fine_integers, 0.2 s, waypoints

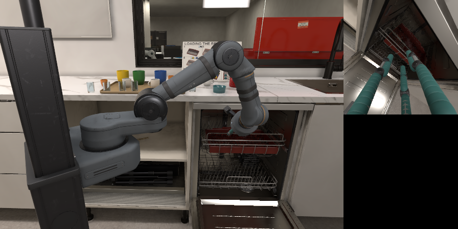R 679 -45 548, 52 63 -57, 36 44 82, 46. Base. Camera -113 -624 958, 55 77 -33, 81 -58 0
67905,-4510,54842,8567,23869,12456,4555,0,0,0

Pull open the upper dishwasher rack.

68142,-4158,54542,8566,23869,12455,4552,1,1,-4
